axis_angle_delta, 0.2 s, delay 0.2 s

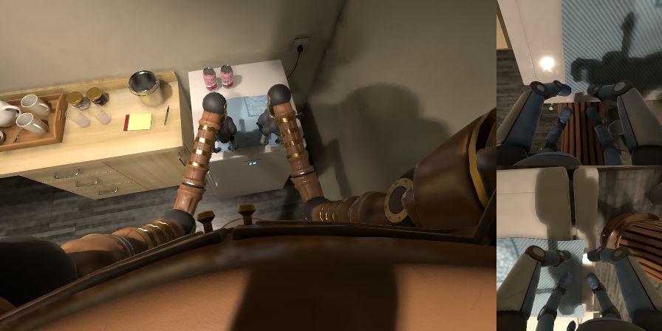R 556 -203 914, 0 -1 -100, -68 74 -1, 50, tips 0 -35 179, 35 0 179, 0 35 179, -35 0 179. L 559 20 915, 0 0 -100, 68 -73 0, 50, tips 0 35 179, 35 0 179, 0 -35 179, -35 0 179. Camera 91 -11 1793, 36 -6 -93, -18 -98 0

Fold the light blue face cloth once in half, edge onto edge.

right position: 0.0 0.0 -2.1; gripper: 5.0; thumb: 0.0 0.0 -0.1; index: 0.0 0.0 0.0; middle: 0.0 0.0 0.0; ring: 0.0 0.0 0.0
left position: 0.1 -0.3 -2.1; gripper: 5.0; thumb: 0.0 0.0 -0.1; index: 0.1 0.0 0.0; middle: 0.0 -0.1 0.0; ring: -0.1 0.0 0.0
